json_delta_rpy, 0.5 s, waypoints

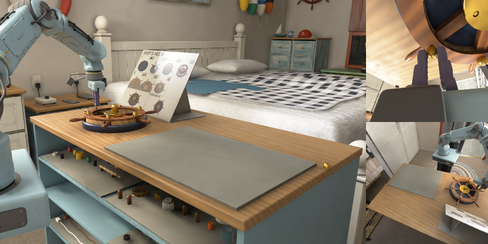R 476 510 75, 0 -1 -100, -7 -100 1, 15. Base. Camera 95 -767 332, 51 82 -25, 85 -53 1

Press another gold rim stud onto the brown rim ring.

{"arm": {"position": {"x": -0.3, "y": 0.2, "z": -11.5}, "grip": 0.00}, "base": {"forward": 0.1, "left": 0.0, "turn_left": 0.0}}
